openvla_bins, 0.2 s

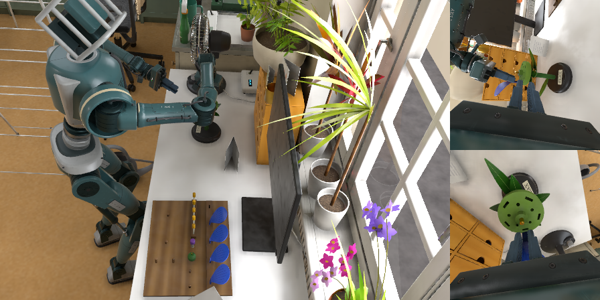R -65 -248 1867, 4 50 86, -93 -30 22, 13. L -222 -269 1883, 83 54 -13, -26 59 77, 11. Base. Camera 2111, 6 -70 -71

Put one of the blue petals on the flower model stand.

127 130 129 128 128 128 20 128 128 128 128 128 128 26 128 128 128
